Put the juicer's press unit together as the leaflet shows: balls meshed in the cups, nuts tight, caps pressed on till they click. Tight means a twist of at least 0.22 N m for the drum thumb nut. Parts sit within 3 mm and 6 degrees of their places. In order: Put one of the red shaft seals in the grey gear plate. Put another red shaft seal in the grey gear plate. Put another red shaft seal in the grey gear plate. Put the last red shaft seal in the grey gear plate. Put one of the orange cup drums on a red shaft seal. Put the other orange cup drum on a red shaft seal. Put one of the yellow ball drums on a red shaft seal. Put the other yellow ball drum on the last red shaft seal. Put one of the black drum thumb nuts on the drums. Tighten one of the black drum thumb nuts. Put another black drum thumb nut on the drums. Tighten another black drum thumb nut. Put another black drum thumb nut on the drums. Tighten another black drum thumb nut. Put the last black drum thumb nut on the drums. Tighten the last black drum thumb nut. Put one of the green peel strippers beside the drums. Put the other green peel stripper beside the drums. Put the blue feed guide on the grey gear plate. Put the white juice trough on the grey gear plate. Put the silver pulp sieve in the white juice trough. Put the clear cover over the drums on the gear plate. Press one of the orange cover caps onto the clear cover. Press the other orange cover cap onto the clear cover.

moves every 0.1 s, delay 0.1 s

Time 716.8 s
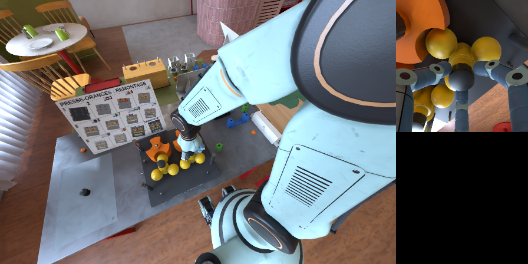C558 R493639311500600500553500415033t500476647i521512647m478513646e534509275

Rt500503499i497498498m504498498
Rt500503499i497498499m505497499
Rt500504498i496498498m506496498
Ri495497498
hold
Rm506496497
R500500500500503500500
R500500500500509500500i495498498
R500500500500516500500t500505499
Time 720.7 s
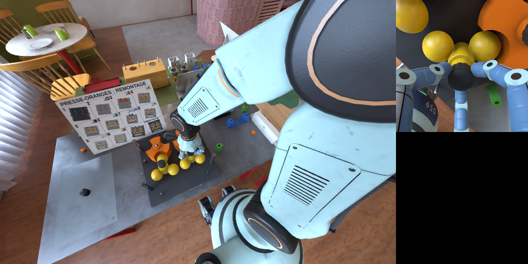C558 R493640311500600500569500572029t500477646i519511645m480510645e533509275

R501501500500542500500
R501501500500541500500
R501501500500541500500i492497498m508495497
R501501500500540500500
R501501500500535500500
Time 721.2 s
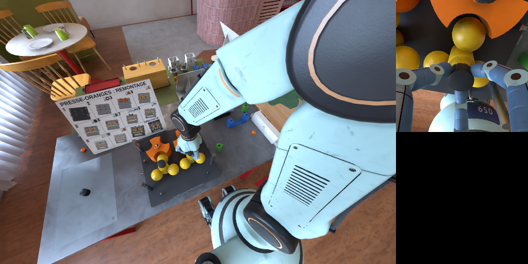C558 R493640311499600500600501502029t500477646i518511645m479510646e533509275

R500501500500529499500
R500501500500523499500
R500501500500516500500
hold
hold
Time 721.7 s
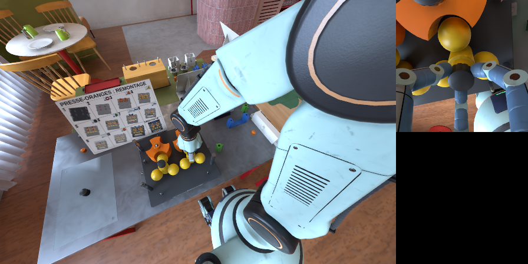C558 R493640311500600500591500459029t500477645i518511645m479510646e533509275

R500500500500500500500t500506498i494497497m508496497
Rt500503499i497499499m503498499
Rt500499500i501500500m499500500
Rt500497500i502501500m497501500
Rt500495500i504502500m496502500
Ri504502500
Ri505503500m497502500
Rt500498501i504503501m498502501
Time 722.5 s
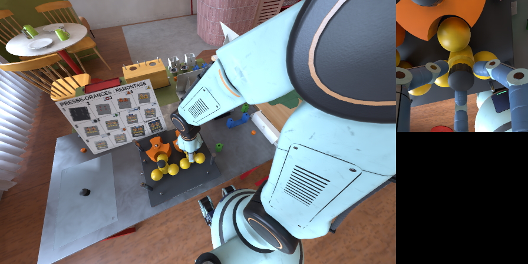C558 R493640311500600500591500459038t500472646i522513646m475513646e533509275

Rt500498501i503502501m498502501
Ri502501501
R500499500t500499500m499501500
R500499500500493500500m500501500
R500499500500484500500
R500500500500474500500
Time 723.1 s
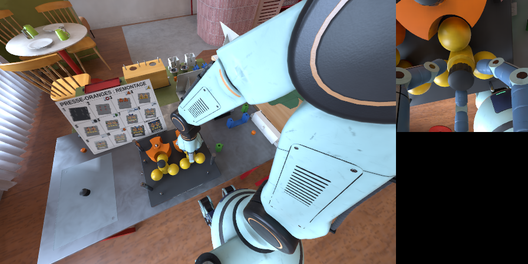C558 R493640311500600500593500463045t500469647i526515647m473515647e533509275

R500500500500465500500
R500500500500457500500
R500500500500451500500
R500500500500449500500
R500500500500447500500
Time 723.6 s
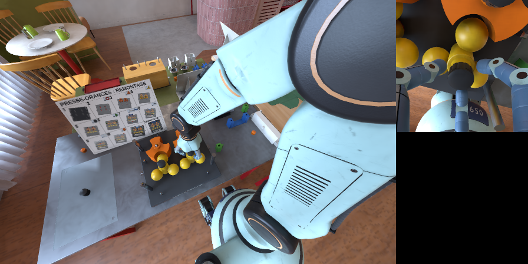C558 R493640311500600500595500531045t500469646i526515647m473515647e533509275

R500500500500447500500
R501500500500448500500
R500500500499448500500
R500500500499447500500
R500500500500448500500i501501500
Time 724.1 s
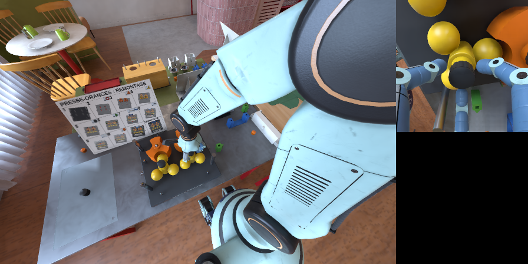C558 R493640311500600500524500597045t500469646i526515647m473515647e533509275

R500500500500448500500
R500500500500449500500
R500500501500447500500
R500500500500448500500
R500500500500447500500
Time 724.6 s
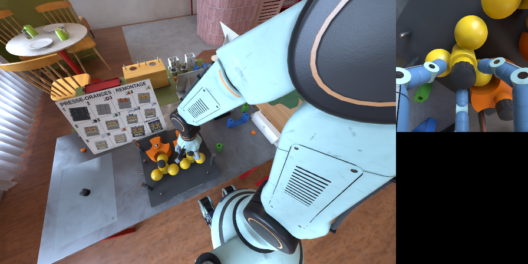C558 R493640311500600500433500574045t500469646i527516647m473515647e533509275

R500500500500447500500
R500500500500447500500
R500500500500448500500
R500500500500448500500
R500500500500448500500
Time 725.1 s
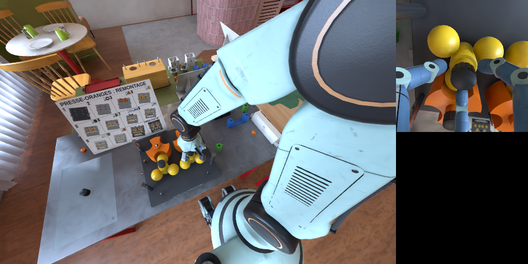C558 R493640311500600500401500483046t500469646i527516647m473515647e533509275

R500500500500448500500
R500500500500447500500
R500500500500448500500
R500500500500447500500
R500500500500447500500
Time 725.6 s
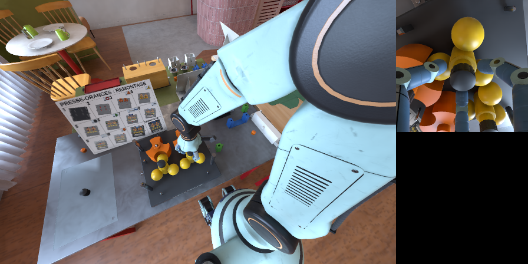C558 R493640311500600500460500409046t500469646i527516647m473515647e533509275

R500500500500452500500
R500500500500457500500
R500500500500466500500
R500500500500475500500
R500500500500485500500
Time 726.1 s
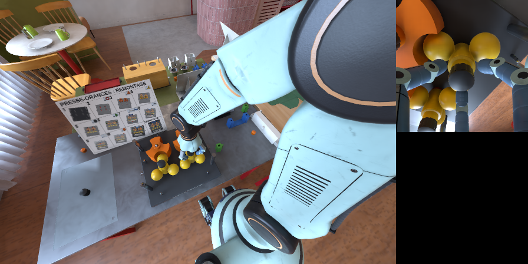C558 R493640311500600500542500409046t500469646i527516647m473515647e533509275

hold
hold
Rt500503500i497498500m503498500
Rt500505500i496497500m505497500
Ri496497500
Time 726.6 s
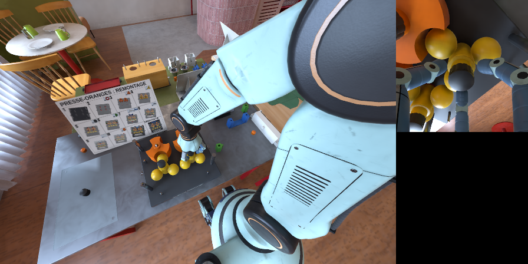C558 R493640311500600500553500415043t500471646i526515647m475514647e533509275

Rt500505500i496497500m505498500
Rt500502500i497498499m503498499
Rt500505498i493496497m507496497
Rt500505498i493496497m508495496
Rt500502499i497499499m505497498
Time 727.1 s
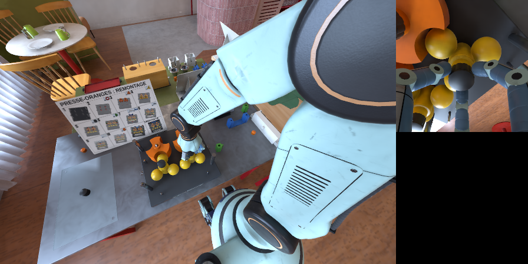C558 R493640311500600500553500415031t500476646i519511645m479512646e533509275

Rt500502499i498499499m505497498
Rt500503499i496498499m506496498
Rt500504498m507496497
hold
Rt500504499i496498498
hold
R500500501500504500500
R500500501500510500500
R500501500501516500500i495498498m507494497
R500501500501522500500t500504498i494497497m508493496
R500501500500526500500t500505498i493497497m509492496
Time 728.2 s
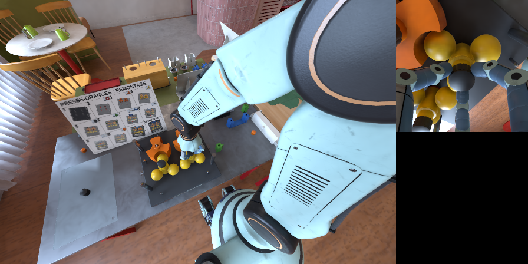C558 R493640311500600500541500409030t500477646i519511645m480513646e533509275

R500501501500530500500t500506498i492496497
R500501501500532500500
R500500501500532500500t500505498
R500501501500532500500
R500501501500532500500m510492495
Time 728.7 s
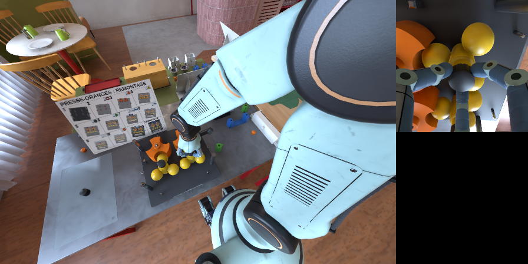C558 R493640311500600500486500401029t500478646i519511645m480512646e533509275

R500501501500532500500
R500501501500532500500
R500500501500532500500
R500500501500532500500
R500501501500532500500
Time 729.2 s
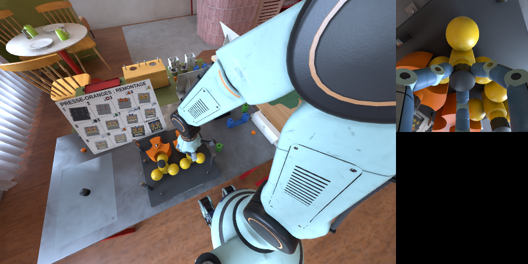C558 R493640311500600500432500427029t500478645i519511645m480513646e533509275

R500501501500532500500
R500501501500532500500i491497496m508491496
R500501501500533500500
R501501501500532500500
R501501502500531499500
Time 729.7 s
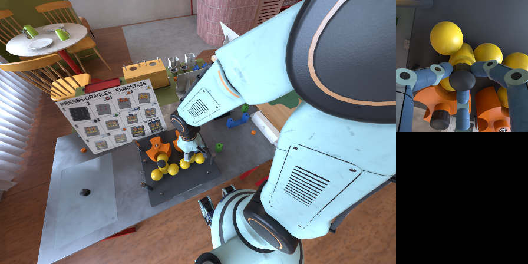C558 R493640311500600500402500480029t500478645i520510645m481513646e533509276

R501501501500532499500
R501501501501532500500i489498496m507491496
R501501501501533500500
R501500501500532500500i488500496m506490496
R500501501500525500500i487501496
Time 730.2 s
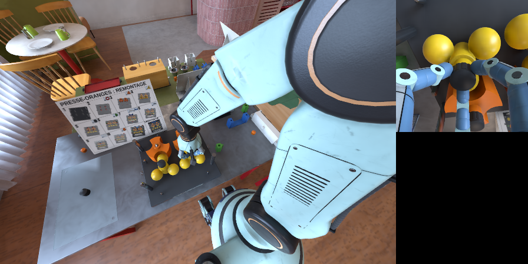C558 R493640311501600501408500539029t500478645i522509645m482512646e533509276

R500501501500516500500i486501496
R501501500500512500500m505492497
R500500500500500500500i486501496
R500500500500494500500i486501496m504491497
hold
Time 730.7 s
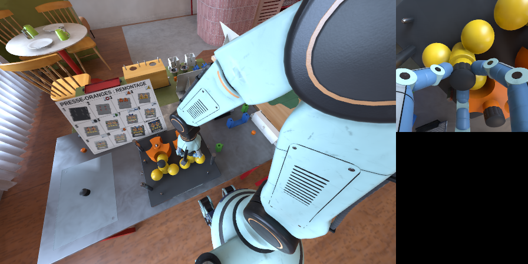C558 R493640311501600500421500562028t500478645i521510645m482511645e533509276

hold
hold
Ri487499495m506493496
Rt500511496i480495491m514489493
Rt500515493i475492487m519486489
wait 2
R500500501500502500500
R500500501500503500500
R500500501500504500500
R500500501500504500500
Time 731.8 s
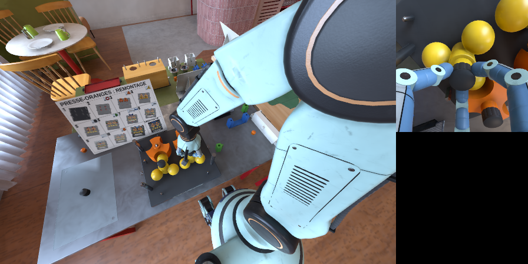C558 R493640311501600500421500562027t500478645i519510645m482511645e533509276

R500500501500504500500
R500500501500503500500
R500500501500502500500
hold
hold
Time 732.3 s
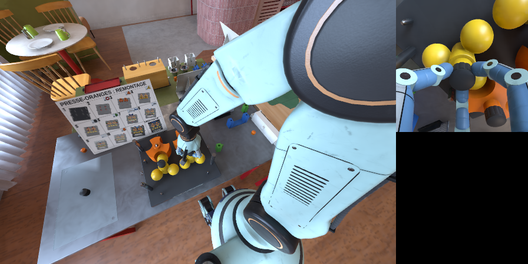C558 R493640311501600500425500566027t500478645i520510645m482511645e533509276

R500500501500502500500
R500500501500504500500
R500500500500504500500
R500500500500504500500
hold
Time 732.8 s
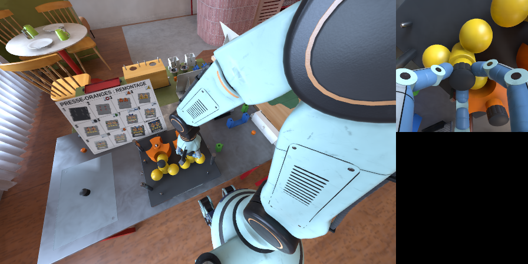C558 R493640311501600500428500569027t500478645i520510645m482511645e533509276

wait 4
R500501501t501515493i474493486
hold
hold
R500501501500503500500
R500500500500504500500
R500500500500505500500
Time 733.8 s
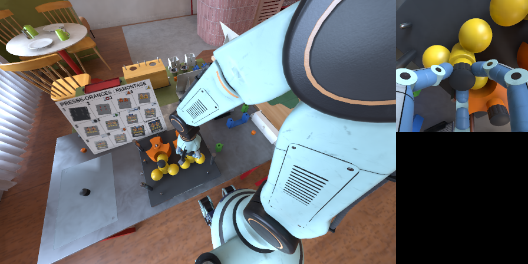C558 R493640311501600500430500571027t500478645i519510645m482511645e532509276

R501501500500505500500
hold
Rt501514493
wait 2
R500500501500502500500t501514494
R500500501500504500500
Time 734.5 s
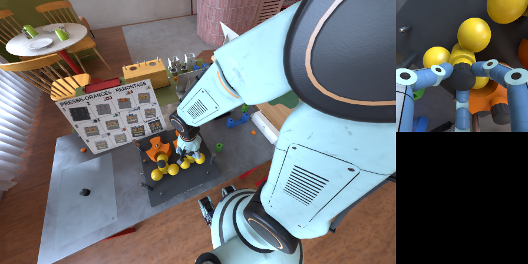C558 R493640311501600500433500574027t500479645i519510645m482511645e533509276

R500501501500505500500
R501500501500505500500
hold
Rt501514494i474494486m517486490
Rt501514494
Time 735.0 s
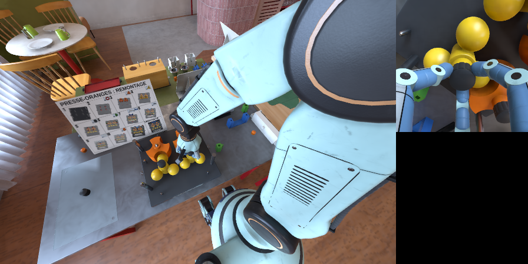C558 R493640311501600500438500578027t500478645i520510645m482511645e533509276

Rt501514494
Rt501514494
R500501501500503500500t501514494i473494486
R500501501500504500500t501514494
R500501501500505500500t501514494
R500501501500505500500t501514494
Rt502514494
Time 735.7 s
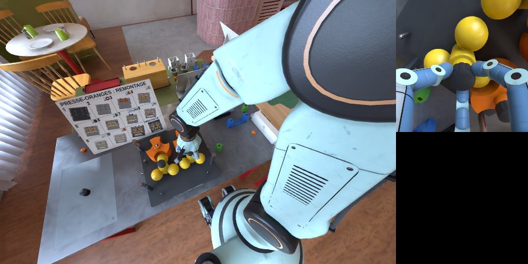C558 R493640311501600500442501581027t500478645i519510645m482511645e532509276

Rt502514494m516485490
Rt502514494
Rt502514494
Rt502514494
R501501501500503501500t502515494
R501501501500504501500t502515494
R501501501500505500500t502514493i473494485
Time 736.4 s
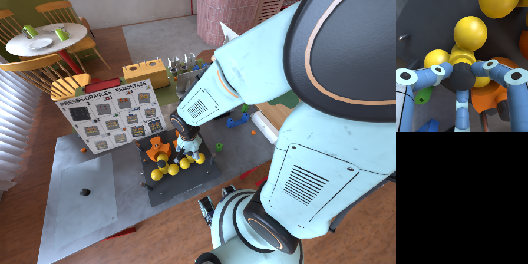C558 R493640311500600500444500583027t500478645i519510645m482511645e533509276

R501501501500505500500t502514493
R500500501500505500500t502514493
R500500501500505500500t502514494
Rt502514493
Rt502514493
